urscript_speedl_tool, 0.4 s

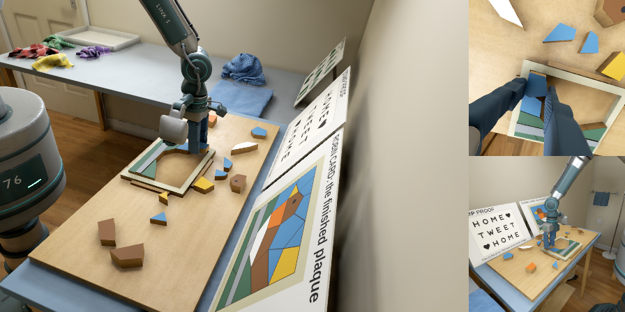R -72 498 724, 0 100 0, -34 0 -94, 36. Camera 554, 5 58 81, 100 -9 0

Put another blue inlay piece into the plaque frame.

speedl(in_tool([-0.002, -0.003, 0.007, 0.00, 0.00, -0.02]), a=5)
rq_move(160)
